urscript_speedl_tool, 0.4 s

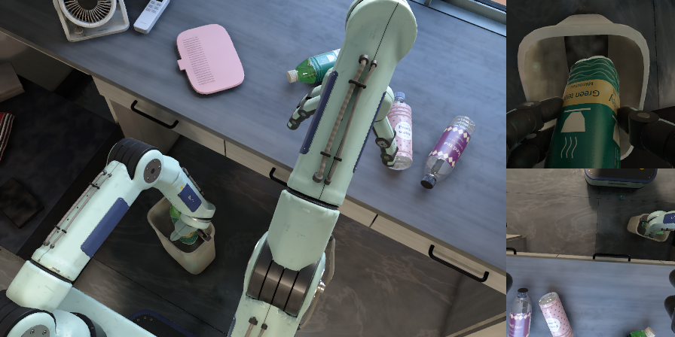R 172 767 457, 0 100 0, -88 0 48, 152, tips 0 -92 177, 15 90 178, -15 90 178. L -206 1588 589, -24 95 21, -66 0 -75, 48, tips 0 36 176, 15 -34 177, -15 -36 177. Camera 1940, 1 89 45, 100 -1 0

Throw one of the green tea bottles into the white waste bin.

speedl(in_tool([0.000, 0.000, 0.000, 0.00, 0.00, 0.00]), a=5) # right
rq_move(0) # right
set_thumb([0.000, 0.000, 0.000]) # right
set_index([0.000, 0.000, 0.000]) # right
set_middle([0.000, 0.000, 0.000]) # right
speedl(in_tool([0.009, 0.001, 0.028, 0.00, 0.00, 0.00]), a=5) # left
rq_move(200) # left
set_thumb([0.000, 0.000, 0.000]) # left
set_index([0.000, 0.000, 0.000]) # left
set_middle([0.000, 0.000, 0.000]) # left
